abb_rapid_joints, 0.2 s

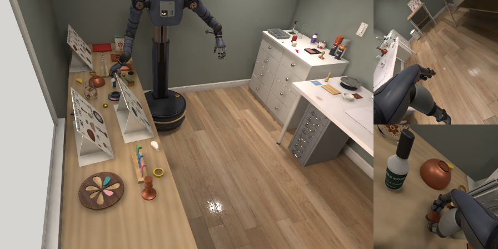R joints -19 13 16 102 -20 -84 87, 287 -478 777, 0 0 -100, -10 -99 0, 27, tips 15 26 125, 24 68 125, 7 68 125, -10 40 66, -21 39 60. L joints -27 46 19 129 40 -67 18, 387 381 972, 0 0 -100, -100 0 0, 96, tips 15 12 123, 21 -106 124, 4 -106 125, -13 -107 122, -28 -104 102. Torso joints 818. Base. Camera 2203 -547 1890, -71 28 -65, 30 95 7
T_ROB_R: MoveAbsJ [-19.3,12.9,15.5,102.4,-20.0,-83.7,87.3], vmax, fine, tool0;
T_ROB_R: g_MoveTo 27.0;
T_ROB_R: Set_thumb [15.0,25.6,124.5];
T_ROB_R: Set_index [24.0,67.6,125.4];
T_ROB_R: Set_middle [6.6,67.5,125.2];
T_ROB_R: Set_ring [-10.1,40.2,65.9];
T_ROB_R: Set_little [-20.9,39.1,59.8];
T_ROB_L: MoveAbsJ [-26.9,46.2,19.4,129.2,40.3,-67.4,17.5], vmax, fine, tool0;
T_ROB_L: g_MoveTo 96.0;
T_ROB_L: Set_thumb [15.0,12.0,123.1];
T_ROB_L: Set_index [21.1,-105.7,124.2];
T_ROB_L: Set_middle [4.0,-106.2,125.3];
T_ROB_L: Set_ring [-12.6,-106.9,121.5];
T_ROB_L: Set_little [-28.2,-104.4,102.2];
Set_torso [817.8];
Set_base [0.0,0.0,0.0];

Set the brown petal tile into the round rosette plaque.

T_ROB_R: g_MoveTo 17.8;
T_ROB_R: Set_thumb [15.0,30.6,124.5];
T_ROB_R: Set_index [24.0,62.6,125.4];
T_ROB_R: Set_middle [6.6,62.6,125.2];
T_ROB_R: Set_ring [-10.2,40.9,65.0];
T_ROB_R: Set_little [-21.0,39.2,59.2];
Set_base [-0.1,0.0,0.0];
